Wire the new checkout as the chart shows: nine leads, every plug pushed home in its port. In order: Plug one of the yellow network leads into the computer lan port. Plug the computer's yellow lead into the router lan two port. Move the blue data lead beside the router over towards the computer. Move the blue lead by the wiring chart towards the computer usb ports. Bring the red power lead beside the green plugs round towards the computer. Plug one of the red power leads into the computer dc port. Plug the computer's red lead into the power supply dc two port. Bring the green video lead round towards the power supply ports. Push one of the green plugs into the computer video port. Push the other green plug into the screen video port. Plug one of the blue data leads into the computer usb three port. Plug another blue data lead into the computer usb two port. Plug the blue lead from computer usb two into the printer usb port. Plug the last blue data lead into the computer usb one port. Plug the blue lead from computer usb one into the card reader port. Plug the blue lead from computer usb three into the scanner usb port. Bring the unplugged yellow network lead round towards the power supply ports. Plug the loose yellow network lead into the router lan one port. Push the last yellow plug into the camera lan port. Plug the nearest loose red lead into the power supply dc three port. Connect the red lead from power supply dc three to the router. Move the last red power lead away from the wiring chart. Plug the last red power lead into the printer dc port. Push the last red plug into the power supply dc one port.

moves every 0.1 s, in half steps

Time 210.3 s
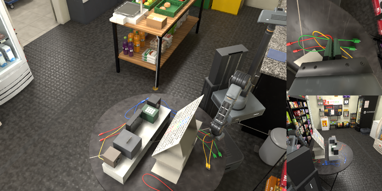C545 R636852500524595519562500422003e651733526

R501458506495500505500
R501458508495500505500
R499458508495500505500
R499458506495500505500
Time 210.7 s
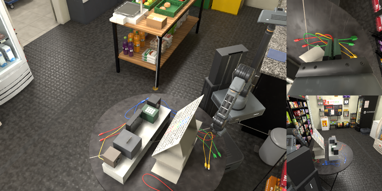C545 R636843502519597515562499422003e656726533

R503458507497500508500
R503460509497500508500
R503460509495500505500
R501464508495500505500
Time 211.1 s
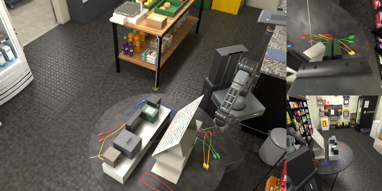C545 R637833504514598511562500422003e662720541

R501468508495500505500
R501472506497500504500
R499476504497500504500
hold
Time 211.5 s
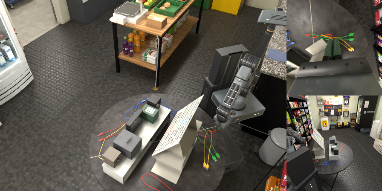C545 R637828505511599508562500422003e666717547

R500496500
hold
hold
hold
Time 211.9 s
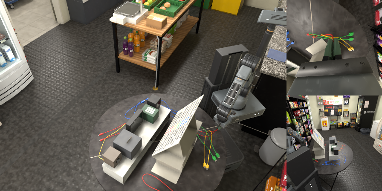C545 R637828505511599509562500422003e667717547

hold
hold
R500490502
R500480502
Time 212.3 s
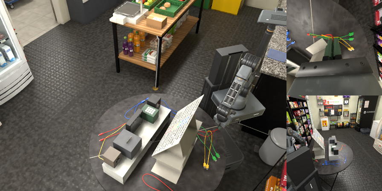C545 R637826505511599509562500422003e667717548

R499474504498500502500
R497468506
R497464506500500502500
R497464506500500502500
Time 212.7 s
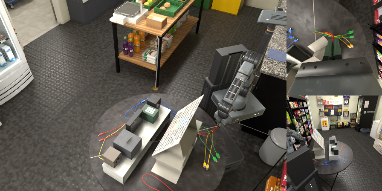C545 R636819506509599508562500422003e671715553

R497464506498500502500
R497464506497500504500
R495464503
R495464503500500502500
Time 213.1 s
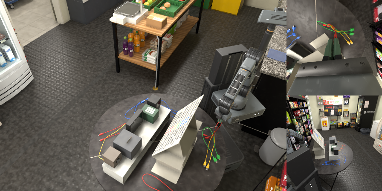C545 R635811508507600506562500422003e675713558

R495462505498500502500
R497462508498500502500
R497464508498500502500
R497466508499500504500
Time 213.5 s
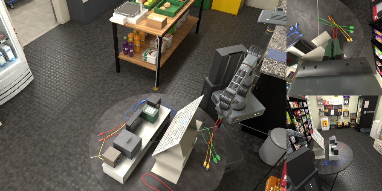C545 R634803509506600504562500422003e679712564

R496464510499500504500
R496462510498500502500
R496462510498500502500
R496464512
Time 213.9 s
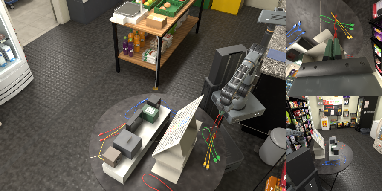C545 R634794511504600503562500422003e683712569

R496464512498500502500
R494464509497500504500
R494464509
R494466511500500502500
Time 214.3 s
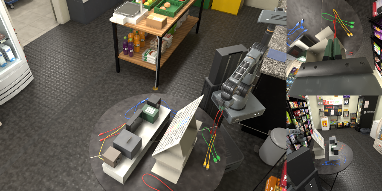C545 R633786514502600502562500422003e687712572

R496470510498500502500
R499472508498500502500
R499478508500500502500
R497484506
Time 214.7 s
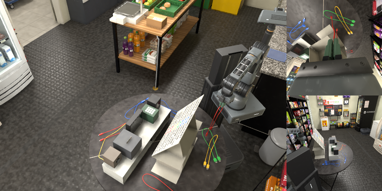C545 R632781516500600500562500422003e689713575

hold
R500498500
hold
hold
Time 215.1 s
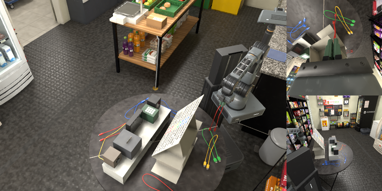C545 R632780516500600501562500422003e690713575

hold
hold
hold
hold
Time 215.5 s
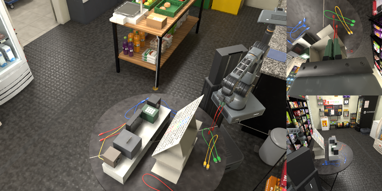C545 R632780516500600501562500422003e690713575

hold
hold
hold
hold
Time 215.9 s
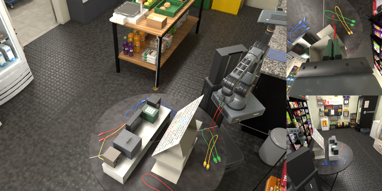C545 R632780516500600501562500422003e690713575

hold
hold
hold
hold
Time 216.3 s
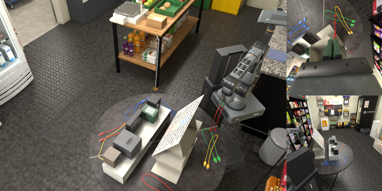C545 R632780516500600501562500422003e690713575

hold
hold
hold
hold
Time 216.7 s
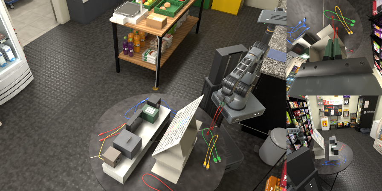C545 R632780516500600501562500422003e690713575

hold
hold
hold
hold
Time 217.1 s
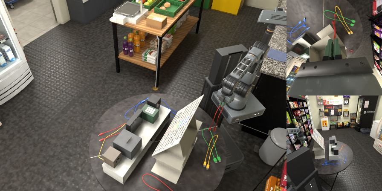C545 R632780516500600501562500422003e690713575

hold
hold
hold
hold
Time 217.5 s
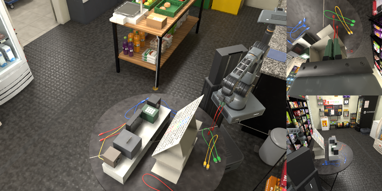C545 R632780516500600501562500422003e690713575

hold
hold
hold
hold
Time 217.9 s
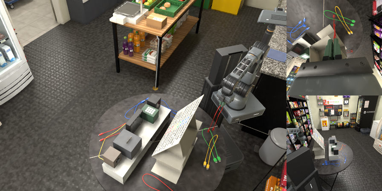C545 R632780516500600501562500422003e690713575

hold
hold
hold
hold
